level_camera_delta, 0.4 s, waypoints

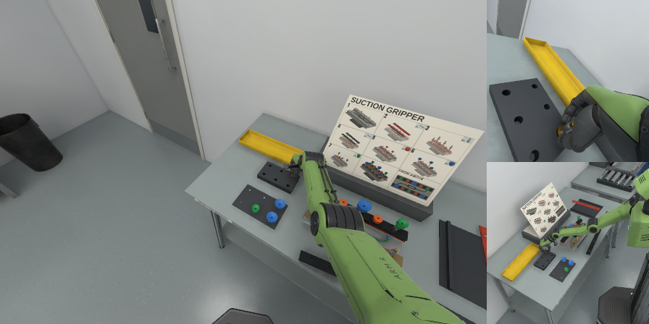R 227 698 558, 0 100 0, 9 0 100, 23, tips 15 27 125, 24 64 126, 6 66 126, -10 41 62. Base. Camera 1597, 0 74 67, 100 0 0

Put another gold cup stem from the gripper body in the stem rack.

R500491500500500500500t500500500i500501500m500500500r500500503 B500500500
